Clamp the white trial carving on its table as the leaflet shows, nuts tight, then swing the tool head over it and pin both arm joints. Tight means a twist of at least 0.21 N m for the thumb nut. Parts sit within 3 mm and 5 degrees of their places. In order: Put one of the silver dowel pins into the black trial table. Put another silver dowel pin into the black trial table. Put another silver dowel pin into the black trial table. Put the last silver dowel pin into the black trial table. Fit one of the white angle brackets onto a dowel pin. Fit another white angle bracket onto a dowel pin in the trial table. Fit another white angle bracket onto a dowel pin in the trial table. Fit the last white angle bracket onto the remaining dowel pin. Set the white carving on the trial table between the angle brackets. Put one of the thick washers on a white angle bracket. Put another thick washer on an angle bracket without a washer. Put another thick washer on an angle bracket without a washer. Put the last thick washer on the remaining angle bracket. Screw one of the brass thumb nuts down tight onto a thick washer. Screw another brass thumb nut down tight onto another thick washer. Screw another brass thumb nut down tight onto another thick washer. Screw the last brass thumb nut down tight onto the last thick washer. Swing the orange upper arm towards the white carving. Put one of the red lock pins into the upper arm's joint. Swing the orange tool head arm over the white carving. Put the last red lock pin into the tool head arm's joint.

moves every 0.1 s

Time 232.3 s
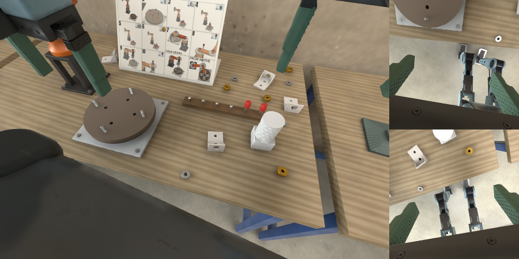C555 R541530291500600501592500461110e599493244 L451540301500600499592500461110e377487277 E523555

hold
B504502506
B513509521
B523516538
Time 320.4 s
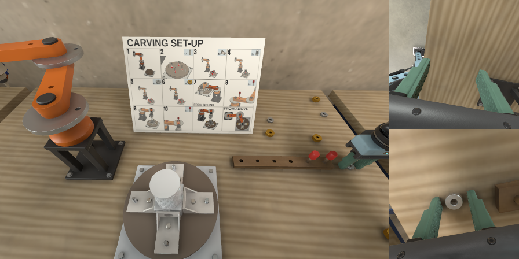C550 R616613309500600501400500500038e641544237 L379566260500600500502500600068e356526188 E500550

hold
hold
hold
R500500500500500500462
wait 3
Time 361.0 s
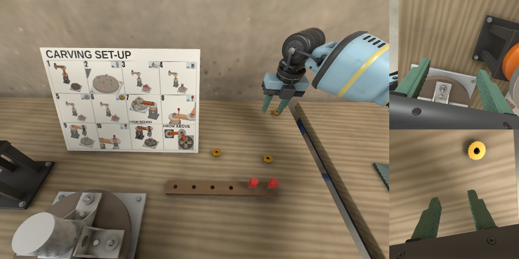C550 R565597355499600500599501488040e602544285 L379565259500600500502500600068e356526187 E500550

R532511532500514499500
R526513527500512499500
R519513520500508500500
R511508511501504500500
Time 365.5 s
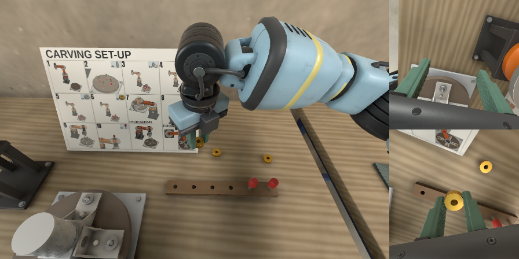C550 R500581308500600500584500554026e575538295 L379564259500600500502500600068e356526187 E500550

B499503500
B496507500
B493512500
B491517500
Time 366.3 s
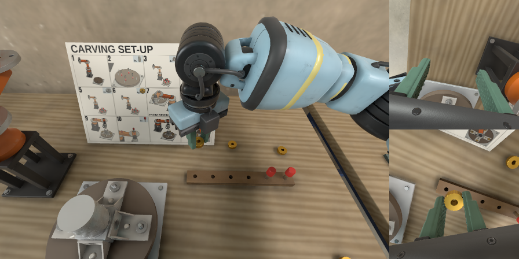C550 R500581308500600500584500554026e577538296 L379564259499600500502500600068e358526188 E500550

B482534499
B481536499
B481536500
B481536500
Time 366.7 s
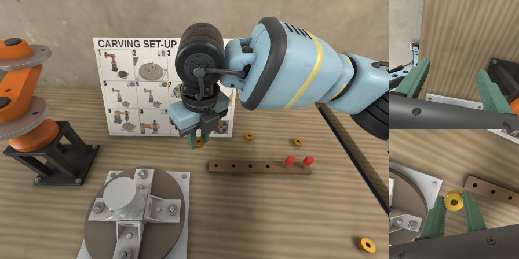C550 R500581308500600501584500554026e578538296 L379564259500600500502500600068e358526189 E500550

B481535499
B481534499
B482533499
B484531500
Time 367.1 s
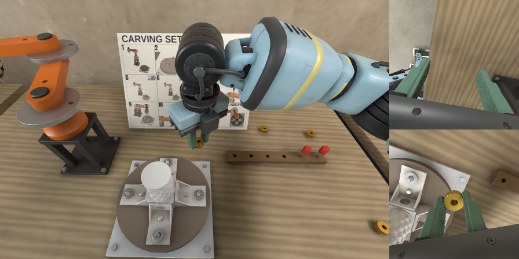C550 R500581308500600501584500554026e577538296 L379564259500600500502500600068e358526188 E500550

B486527500
B487523500
B489519499
B492515499
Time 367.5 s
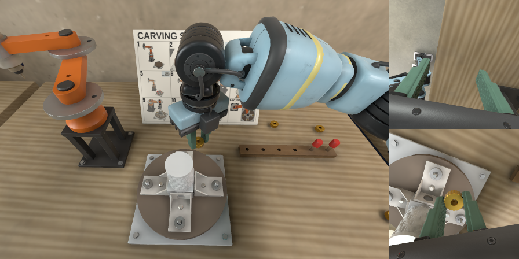C550 R500581308500600501584499554026e576538296 L379564260500600500502500600068e357526188 E500550

B495511500
B497506500
hold
hold
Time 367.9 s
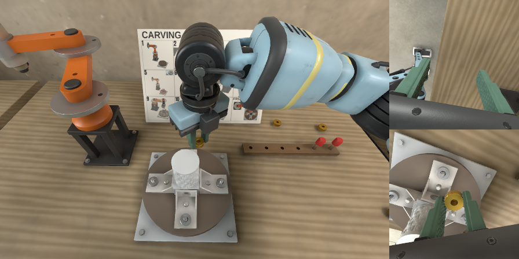C550 R500581308500600501584500554026e576538295 L379564259500600500502500600068e356526187 E500550

hold
hold
hold
hold
hold
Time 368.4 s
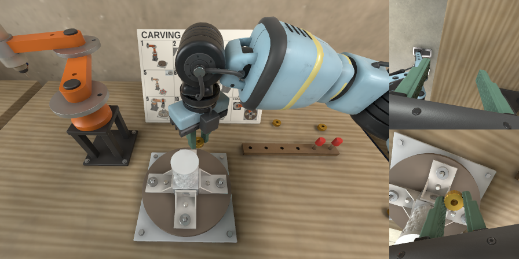C550 R500581308500600501584500554026e576538295 L379564259500600500502500600068e356526187 E500550

R487493502
R473488503
R460490501500498500500
R454497495500496500500
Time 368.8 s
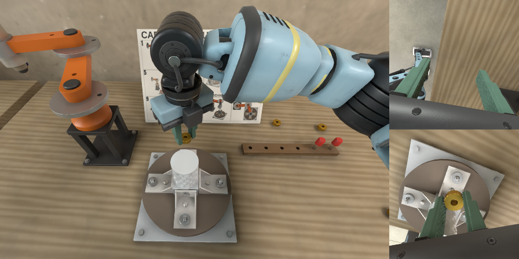C550 R490577308500600500584500555026e565535296 L379564259500600500502500600068e356526187 E500550

R458499481501491500500
R468501467501486501500
R477511462500484501500
R484522464500485500500
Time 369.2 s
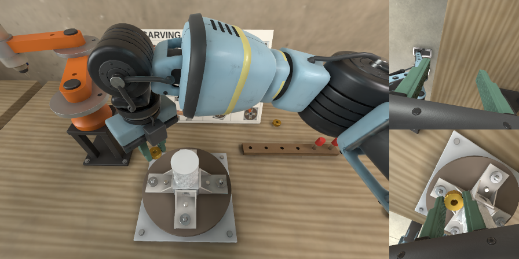C550 R475579296500600501572499569026e551536296 L379564259500600500502500600068e356526188 E500550

R491529476500491500500
R496529489499496500500
R499518497
R500506499
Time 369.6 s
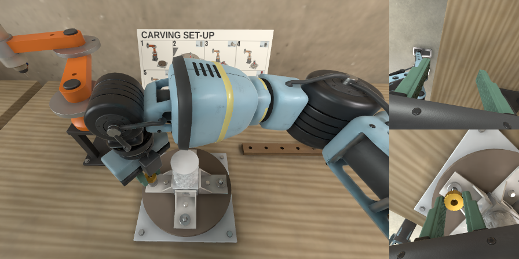C550 R472590290500600500565500576026e549542295 L379564259500600500502500600068e356526187 E500550

hold
hold
R500501502501500500500
R499503503
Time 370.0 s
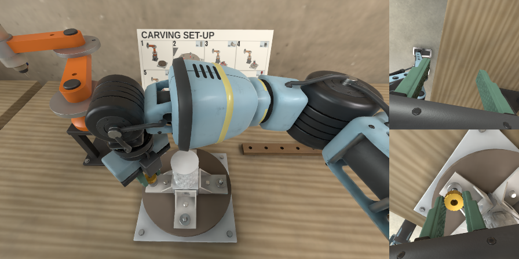C550 R472591290500600501565499576026e549542295 L379564259500600500502500600068e356526187 E500550

R499503502
R500504500
R500506500
R500507500
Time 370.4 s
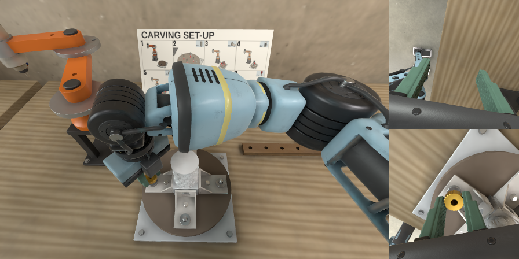C550 R472593290500600501565499576026e549543295 L379564259500600500502500600068e356526187 E500550

hold
R500501501
R500501501
hold
R500501501500500499500
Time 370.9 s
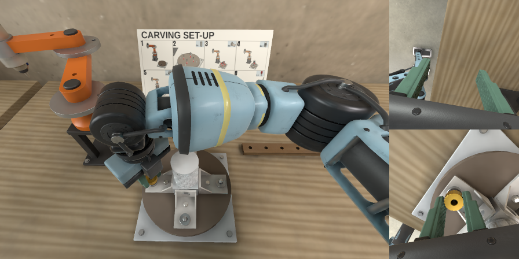C550 R472594290500600501565499576026e549544295 L379564259500600500502500600068e356526187 E500550

R500501501500500492500
R500500501501503486500
R500500501503521489500
R500500501506541496500
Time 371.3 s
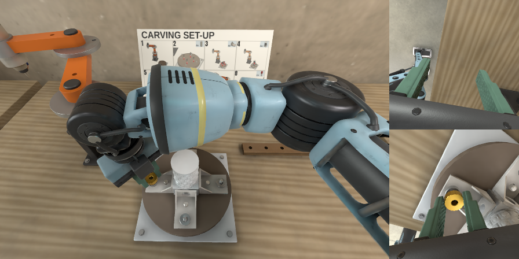C550 R472593290514599500580488559026e542541294 L379564259500600500502500600068e356526187 E500550

R500500501508549499500
R500500501508551499500
R500501500508551499500e499496500
R500501500508551499500e499486500
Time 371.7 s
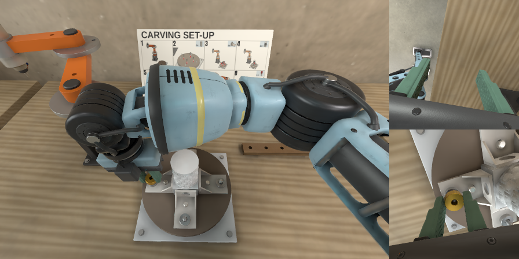C550 R472593290515599501598486486027e541541294 L379564259500600500502500600068e356526187 E500550

R500501500508551500500
R500501500508550500500
R500501500507550499500
R500501500507550500500
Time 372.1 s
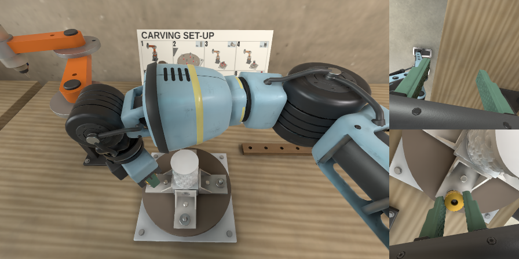C550 R472594290515599500560491420026e541538294 L379565259500600500502500600068e356526187 E500550

R500501500508551500500
R500500501507551500500
R500500501507550500500
R500500501508550500500
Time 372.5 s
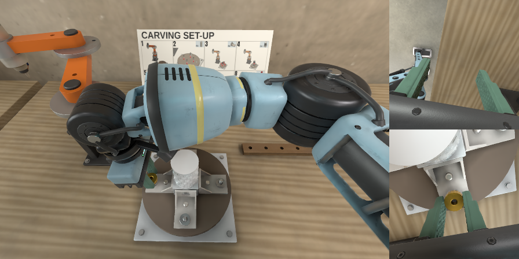C550 R472594290515599500487501401026e541538294 L379565259500600500502500600068e356526187 E500550

R500500501508551499500e499495500
R500500501508551499500
R500500501509551499500
R500500501509550499500
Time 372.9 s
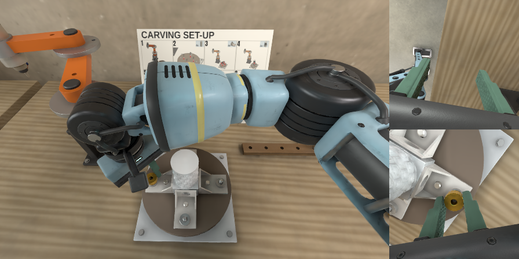C550 R472594290514599499422511439026e541537294 L379564259500600500502500600068e356526187 E500550

R500500501509550499500
R500500501508551499500
R500500501508551499500
R500500501508550499500
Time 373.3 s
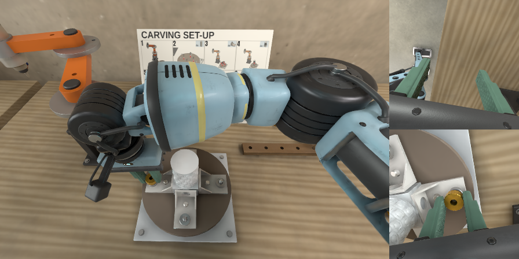C550 R472594290514599500402514512027e542537294 L379564259500600500502500600068e356526187 E500550

R500500501508551499500
R500501501508551499500
R500501501508550499500
R500501501507547499500
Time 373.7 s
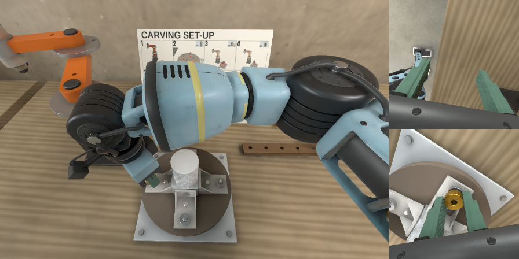C550 R472594290514599501438508578026e541536294 L379564259500600500502500600068e356526188 E500550

R500501501504530500500
hold
hold
hold
R500501501500500500511
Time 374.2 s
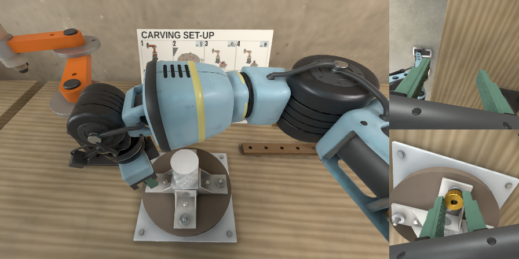C550 R472594290514599500452506588026e541536294 L379564259500600500502500600068e356526188 E500550

hold
hold
hold
R500500499498488500500
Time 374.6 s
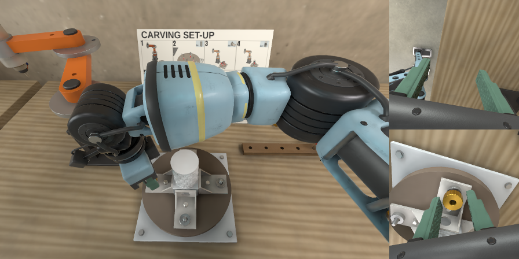C550 R472594290514599500453506588037e542536294 L379564259500600500502500600068e356526187 E500550

R500500499495467500500
R500500500494453500500
R500500500493450500500
R500500500493450500500
